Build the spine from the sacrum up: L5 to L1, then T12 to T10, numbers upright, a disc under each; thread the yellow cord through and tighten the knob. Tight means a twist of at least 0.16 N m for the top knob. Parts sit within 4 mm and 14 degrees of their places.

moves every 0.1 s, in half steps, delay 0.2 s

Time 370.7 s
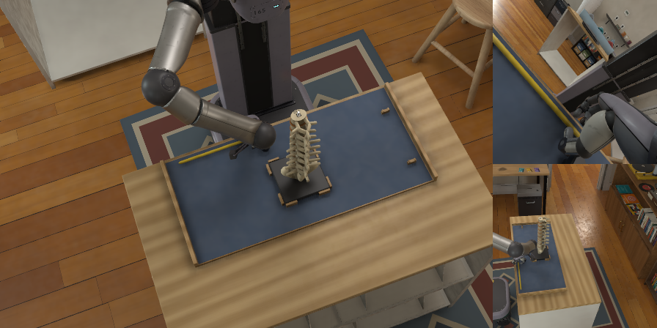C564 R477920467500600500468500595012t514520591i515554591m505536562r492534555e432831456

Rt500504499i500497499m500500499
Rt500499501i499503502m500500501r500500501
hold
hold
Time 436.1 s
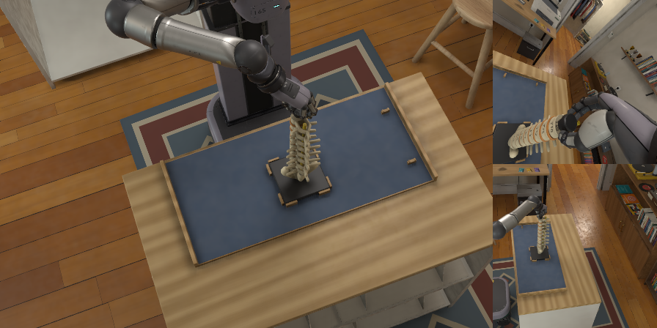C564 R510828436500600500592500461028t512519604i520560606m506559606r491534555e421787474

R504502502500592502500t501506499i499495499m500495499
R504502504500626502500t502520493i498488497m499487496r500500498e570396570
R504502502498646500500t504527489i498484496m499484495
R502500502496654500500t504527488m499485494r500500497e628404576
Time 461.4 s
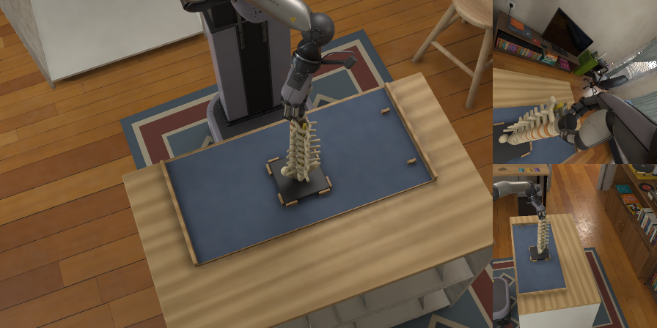C564 R511829436500600501435501424022t512522604i521557605m506557605r491534549e464764493

R502502502500624502500i498491498m499490496r500501499
R500502502500586500500t504520493
R498502502500548500500t504519494r500501499
hold
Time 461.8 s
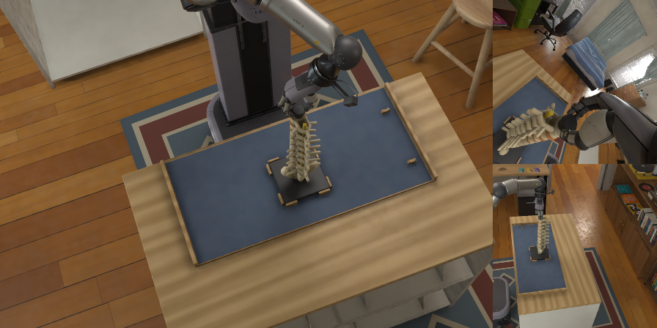C564 R511829436500600501400500494023t511522604i521557605m505557605r491535548e480772487

hold
Rt504517495i498492498m500492497
Rt503513496i498494498m500494498
Rt502512497i499495499
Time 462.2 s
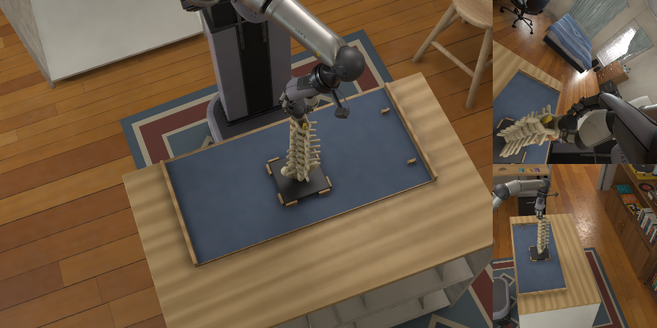C564 R511829436500600501401500515023t512522604i520558605m505557605r491536547e482775485

R498500502500496500500t501505499i500498499m500498499
R498500502498486500500t500499500i501500500m500501500
R498498500498450500500t500499500i500502500m500502500e477474519
R498496502498408500500t500498500i500503500m500503500
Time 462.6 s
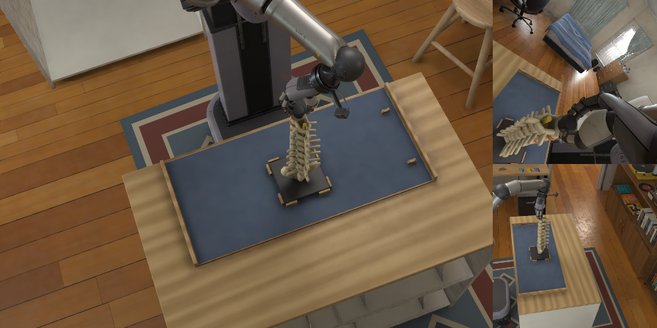C564 R511829436500600501401500514024t512521604i520558605m505557605r491536547e482775485

R500498502500374500500t500497500i500504500m500504500e431444542
R500502504500356500500i500502500m500502500
R500504506500350500500e389452531
R500506506498348500500
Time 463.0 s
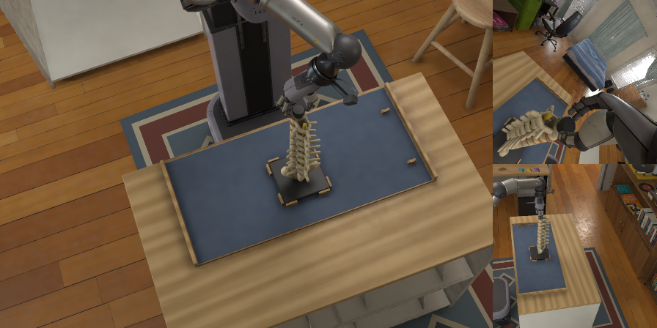C564 R511827435500600500403500476031t513518605i520561605m505561605r491536547e477769489

R500506504498348500500e358482504
R502506504500348500500t500499500r500500501
R502508504500350500500r500499502e345528467
R502508504500350500500r500498505e345554451
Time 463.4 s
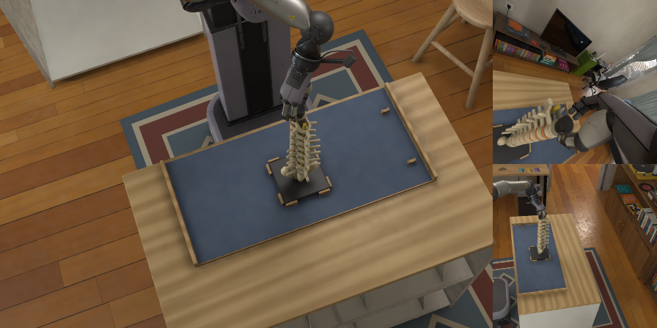C564 R510827436500600500452500412033t512517605i520562605m505562605r491536547e458762493

R502508502500350498500r500498506e354580438
R500506500498350498500t500501500r500499505e372600428
R500510498498362498500r500499504
R500512496498380498500
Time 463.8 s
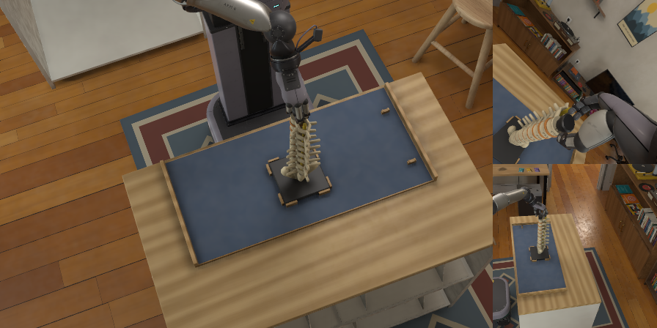C564 R510827436499600501533502405033t512516605i520562605m505562605r491534551e434769487

R500512496498416498500
R502504498498452498500m500501500
hold
hold
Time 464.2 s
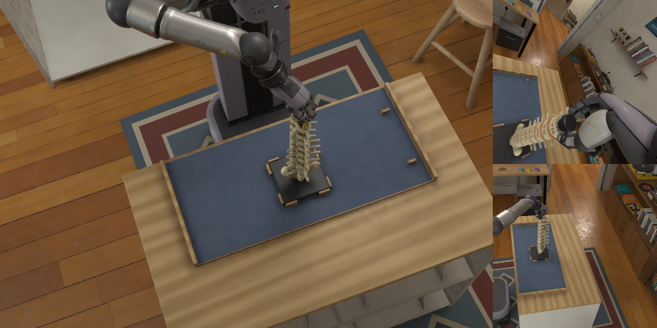C564 R510829436500600501585501447033t512517605i520562605m505562605r491533555e422783476

hold
hold
R502502502500502500500t500504500i500497500m500497500
R502502502500506500500t500505500i500495500m500495500
R502502502500510500500t500505500
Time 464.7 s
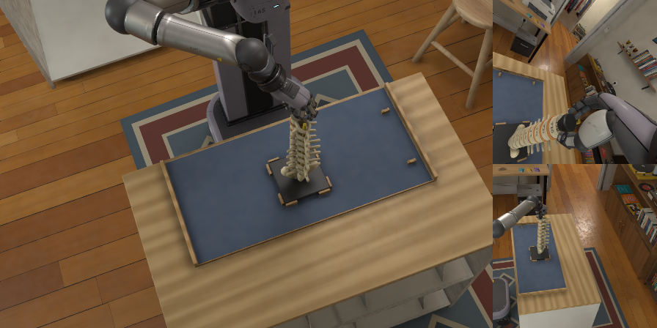C564 R510829436500600500589500455033t512517605i520562605m505563605r491533555e421785475

R500500502500518500500t500505500i499500500m500495500
R500500504500544502500t500501500i499499500m500497500e511466524
R500502504500574502500t502515495i499492498m500493497r500500499
R502502504500598502500t504529488i498483495m500486494r500500498
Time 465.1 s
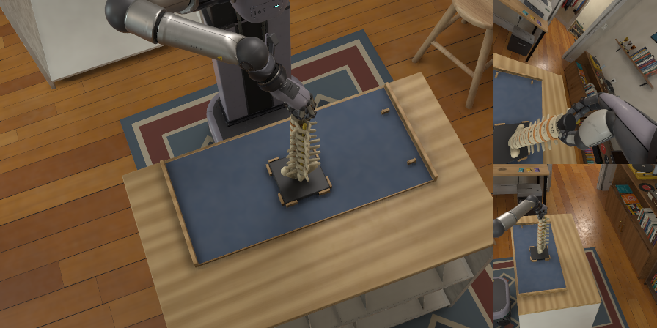C564 R510829436500600500587500451026t512520605i520559605m505558605r491533555e421784476

R502502504498608500500t505537481i498479493m499481491e572414560
R502500502498614500500r500500498
R502500502498612500500t506536482i497479493m500481491r500500498
R502500500498600500500t506534483i496480493m501482492r500500498e595448543
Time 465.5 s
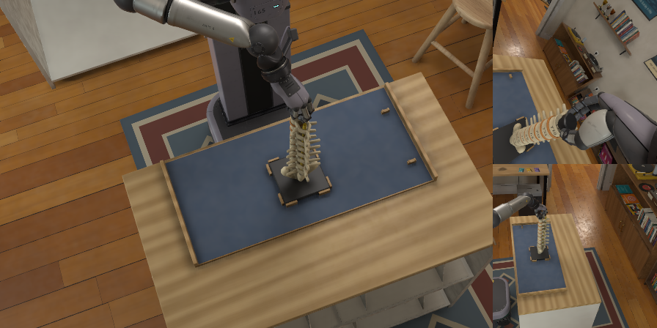C564 R510829436499600501557501418022t512523604i521558605m505557605r491534553e428774483

R502500500498586500500t506531485i496481494m501484493r500500498
R502500500498574500500t506528488i496485495m499486494r500500498
R502500500498568500500t506525490i496486496m499488495r500500498
R502500502498566500500t506523492i497488497m499489496r500501498e566492512
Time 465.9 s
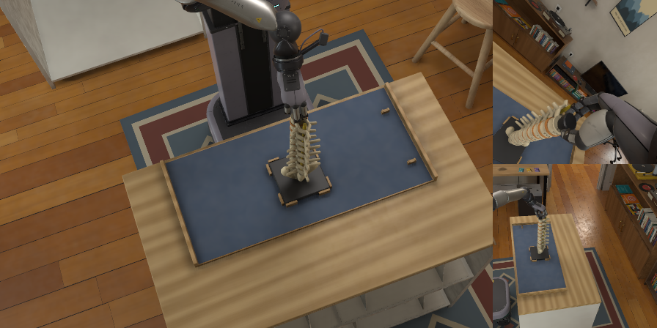C564 R510829436500600501505501400021t511523604i522557605m505557605r491534551e443764490

R502500502498566500500t505522492m500490496r500501498
R502502500500564500500t504520493i498488496m501491496
R504502500500564500500t504519494i497489497m501492497r500501499
R504500500500564500500i497490497r500501499
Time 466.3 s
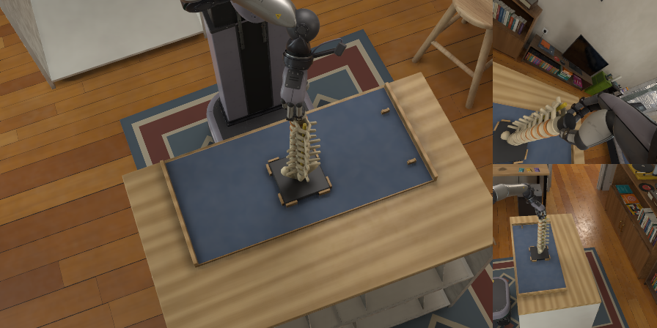C564 R510829436500600500468500405022t512523604i521558606m504556605r491534549e454762493

R502500500500564500500
R502502500500566500500t507520493r500501499e554514494
R502502502498564500500t508521493i498490497m500491496
R502502502500552500500t510522493
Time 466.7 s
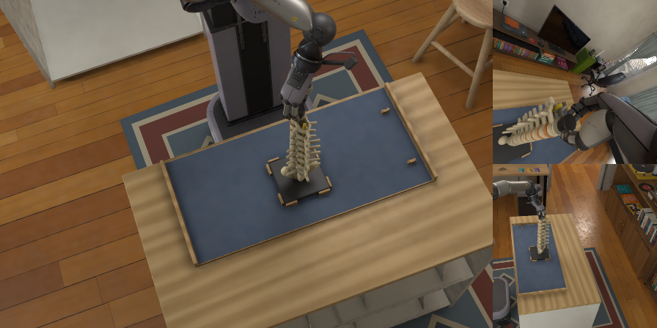C564 R511829436500600501437500422022t509522604i521557605m505557605r491535547e464763494

R502502502500538500500t511523493i498489497m499490496
R500502502500530500500t512523492
R500502502500490500500t513523492
hold
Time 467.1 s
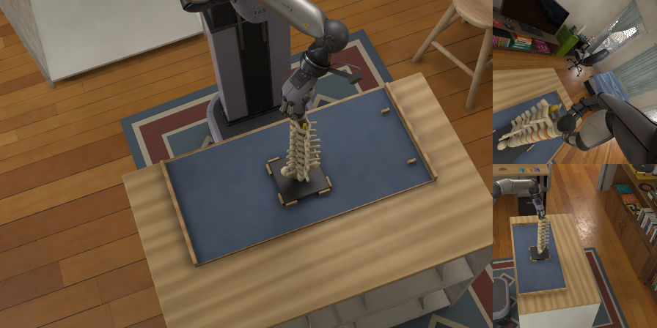C564 R511829436500600500417500444022t507523604i521557605m506557605r491536547e471765492

hold
Rt513523492
hold
R502502500500506500500t513522492m500491496
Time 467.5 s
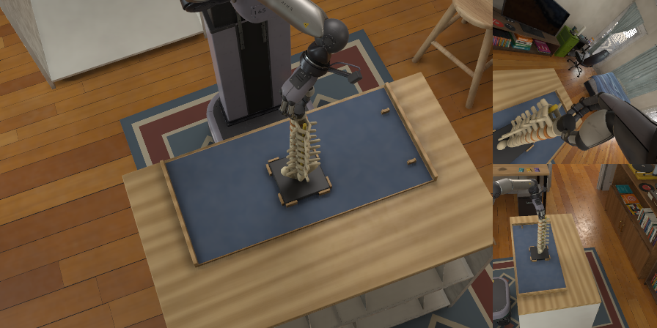C564 R511829436500600500419500441022t509523604i521557605m505556605r491536547e470765493

R502502502500512500500
R504504502500520500500t513521493m500492497
R504504500500526500500
R502502502500498500500
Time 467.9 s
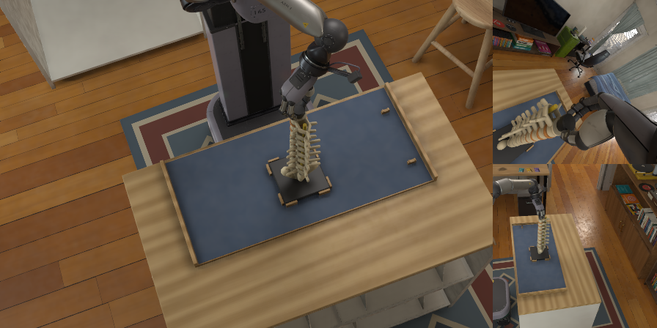C564 R511828436500600500419500442022t509522604i521557605m505556605r491536547e471765493

hold
hold
hold
hold
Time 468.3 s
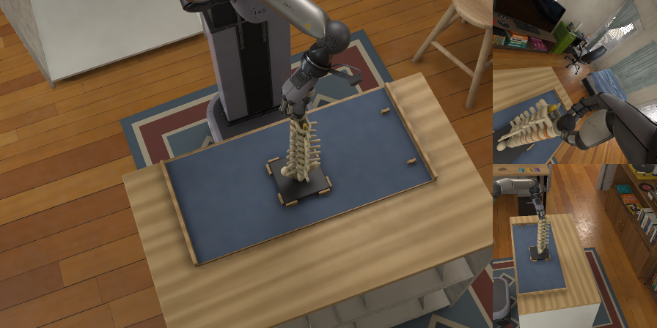C564 R511828436500600500417500444022t510522604i521557605m505556605r491536547e472765493

Rt509515496i498492498m499494498
Rt503505499i499497499m500498499
R502502502t500499500i500501500m500501500
Rt500498500i500502500m500502500
Rt501497500i500503500m500503500
